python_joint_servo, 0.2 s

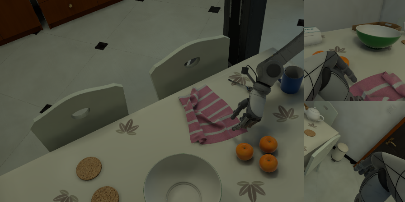R joints 111 31 -69 90 -103 93 -98, 552 104 401, 0 0 -100, 100 0 0, 104, tips 9 -10 133, 25 112 135, 7 113 135, -11 113 131. L joints -31 71 3 102 21 -27 113, 465 699 50, 55 -28 -79, -45 -89 0, 20, tips 14 -25 134, 17 -76 137, 7 -47 80, -11 -43 71. Torso joints 666. Camera 956 1273 1057, -20 -63 -75, -89 45 -13
right.servo_j([1.939, 0.543, -1.206, 1.578, -1.794, 1.624, -1.706])
right.gripper.move(0.104)
right.move_thumb(0.009, -0.010, 0.133)
right.move_index(0.025, 0.112, 0.135)
right.move_middle(0.007, 0.113, 0.135)
right.move_ring(-0.011, 0.113, 0.131)
left.servo_j([-0.537, 1.239, 0.047, 1.776, 0.374, -0.475, 1.973])
left.gripper.move(0.020)
left.move_thumb(0.014, -0.025, 0.134)
left.move_index(0.017, -0.076, 0.137)
left.move_middle(0.007, -0.047, 0.080)
left.move_ring(-0.011, -0.043, 0.071)
torso.move(0.666)

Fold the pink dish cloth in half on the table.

left.servo_j([-0.530, 1.374, 0.030, 1.860, 0.429, -0.666, 2.034])
left.gripper.move(0.026)
left.move_thumb(0.014, -0.022, 0.134)
left.move_index(0.016, -0.081, 0.136)
